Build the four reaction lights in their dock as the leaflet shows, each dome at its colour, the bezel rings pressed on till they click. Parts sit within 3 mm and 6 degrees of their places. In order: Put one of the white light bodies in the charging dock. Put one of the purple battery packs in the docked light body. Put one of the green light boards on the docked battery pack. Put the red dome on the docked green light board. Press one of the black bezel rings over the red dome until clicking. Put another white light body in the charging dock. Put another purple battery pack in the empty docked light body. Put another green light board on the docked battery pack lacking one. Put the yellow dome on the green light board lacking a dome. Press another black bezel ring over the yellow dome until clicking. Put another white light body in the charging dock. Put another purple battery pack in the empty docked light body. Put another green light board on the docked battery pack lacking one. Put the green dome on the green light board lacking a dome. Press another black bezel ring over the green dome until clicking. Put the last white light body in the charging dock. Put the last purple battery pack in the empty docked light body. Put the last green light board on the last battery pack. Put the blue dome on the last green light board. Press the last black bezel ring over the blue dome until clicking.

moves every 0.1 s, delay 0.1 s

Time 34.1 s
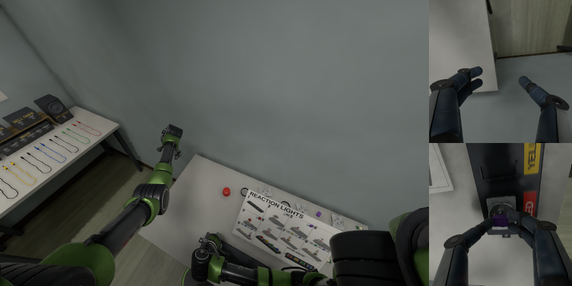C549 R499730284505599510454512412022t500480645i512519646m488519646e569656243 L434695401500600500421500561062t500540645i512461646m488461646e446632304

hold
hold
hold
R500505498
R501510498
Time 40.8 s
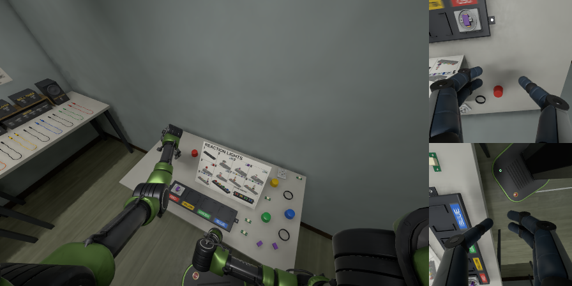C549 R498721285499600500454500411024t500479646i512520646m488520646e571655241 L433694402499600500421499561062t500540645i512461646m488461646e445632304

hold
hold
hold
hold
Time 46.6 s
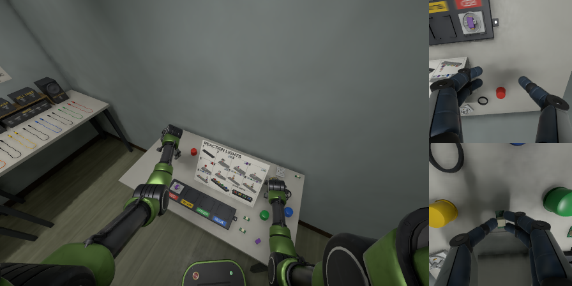C549 R581732352500600500457500410009t500487645i512513646m488513646e555657253 L434695401500600500421500561062t500540645i512461646m488461646e445632303

R471454484
R464462480
R460474478
R459483477500501500500
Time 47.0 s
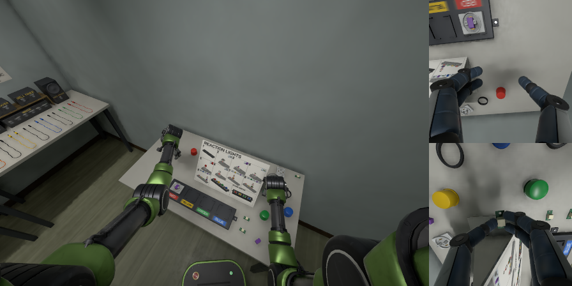C549 R573717349500600501457501410009t500487645i512513647m488513646e554657246 L434695401500600500421500561062t500540645i512461646m488461646e446632303

R453491475
R446496472
R436498466
R428499460
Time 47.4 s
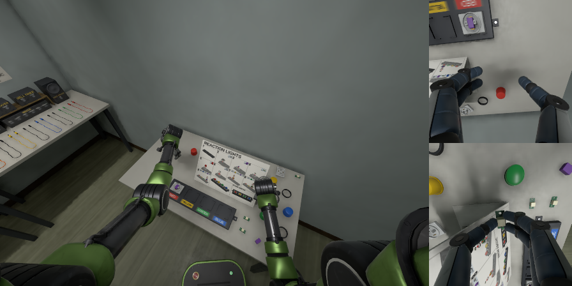C549 R558713341501600501456501410009t500487645i512513647m488513646e554657238 L434695401500600500421500561062t500540645i512461646m488461646e446632303

R422499456
R419500455
R418500455
R418501456
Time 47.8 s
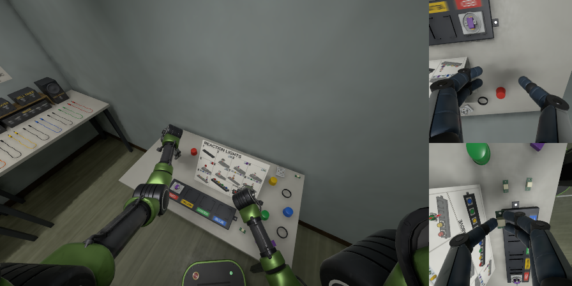C549 R538712330501600501456501410009t500487645i512513647m488513646e560656232 L434695401500600500421500561062t500540645i512461646m488461646e446632303

R417500456
R417499456
R420501456
R427505459
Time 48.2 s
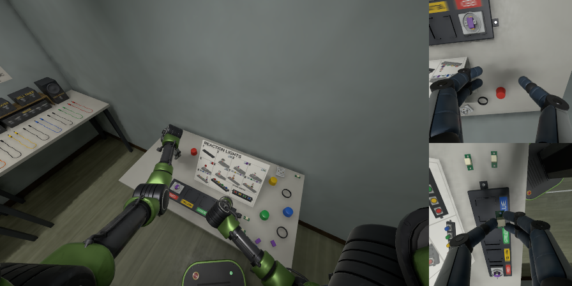C549 R508713314501600502456502410009t500487645i512513646m488513646e563656238 L434695401500600500421500561062t500540645i512461646m488461646e446632303

R443511467
R460515476
R478513486
R490508493
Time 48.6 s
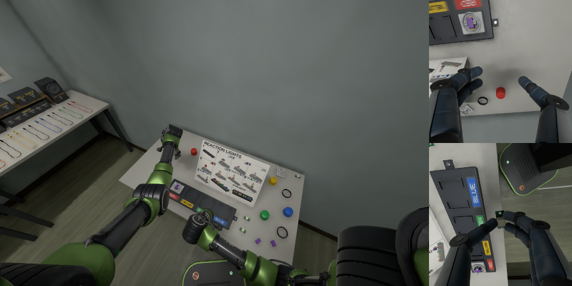C549 R488715303501600502456502410009t500487645i512513646m488513646e556657245 L434695401500600500421500561062t500540645i512461646m488461646e446632303

hold
hold
hold
hold
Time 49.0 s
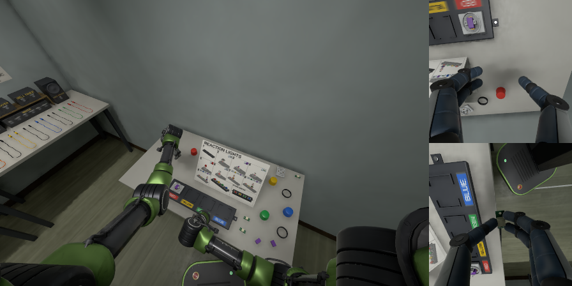C549 R485717302500600501456501410009t500487645i512513646m488513646e554657246 L434695401500600500421500561062t500540645i512461646m488461646e446632303

B504502500
B512505500
B521509499
B529513499
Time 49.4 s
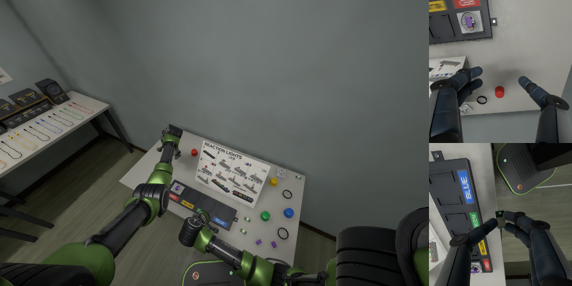C549 R485717303500600501456501410009t500487645i512513646m488513646e554657247 L433694402500600501421499561062t500540645i512461646m488461646e445632305

B536516499
B542518499
B547520498
B550522498
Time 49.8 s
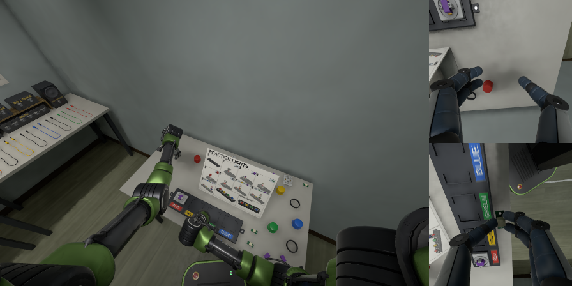C549 R485717302500600501456501410009t500487645i512513646m488513646e556657244 L434695401500600500421500561062t500540645i512461646m488461646e447632301

B552523499
B553523499
B553523498
B551522498
